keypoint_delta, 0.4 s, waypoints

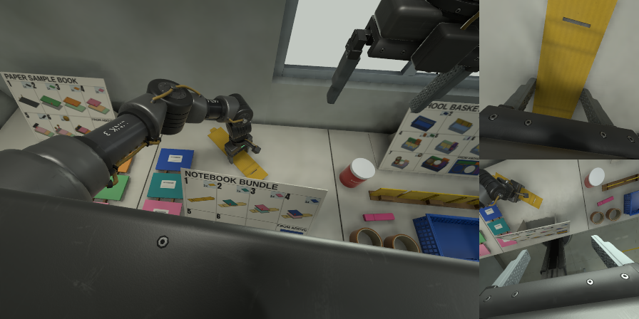R 198 211 214, 0 100 0, 99 0 -15, 110. L -4 767 429, 0 100 0, -76 0 -64, 79. Base. Head 9 62. Camera 784, 0 88 47, 100 0 0

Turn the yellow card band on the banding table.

R500500500499500500499500500 L513500488518501488482501510 B500500500
